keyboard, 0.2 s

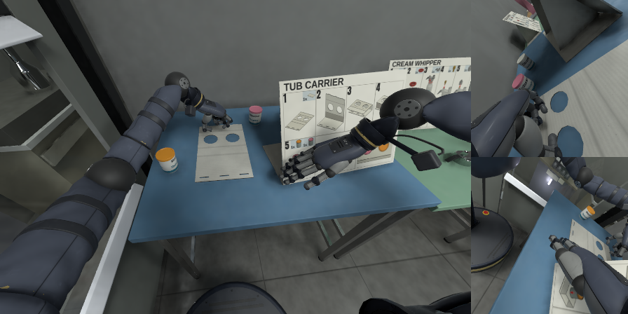R 231 362 264, 13 99 1, -99 13 4, 30, tips 55 104 74, 27 144 97, 4 153 102, -18 145 97, -40 121 88. L -73 398 542, -2 99 11, -96 1 -30, 24, tips 16 -20 107, 16 -74 108, 6 -43 74, -10 -40 66, -21 -39 60. Base. Camera 438, 0 71 70, 100 0 0

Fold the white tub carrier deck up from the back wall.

R> a13 f18 s2 q7 l1 L> d5 f7 s4 e6 z2 little -1 0 0
